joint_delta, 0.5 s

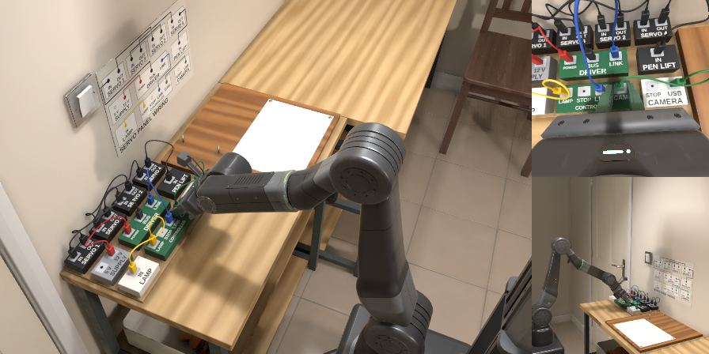R joints 1 24 94 2 22 -3, 623 -74 55, 64 0 -77, 1 -100 0, 26. Torso joints 251. Base. Camera 99 615 1045, 27 -63 -72, -91 -40 1

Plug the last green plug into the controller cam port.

R501426523498551502500
